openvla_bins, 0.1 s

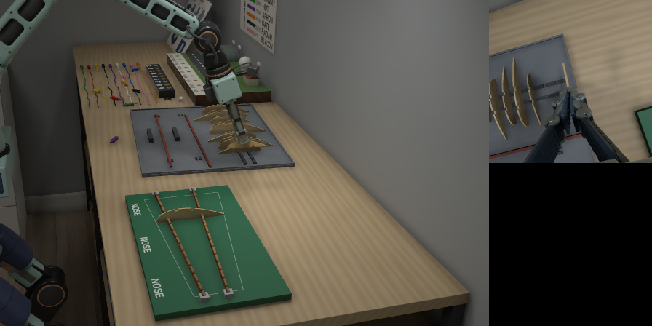R -6 -69 1577, 30 83 47, 23 41 -88, 2. Base. Camera 1537, 3 -91 -42

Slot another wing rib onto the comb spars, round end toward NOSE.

125 136 111 128 126 127 0 128 128 128
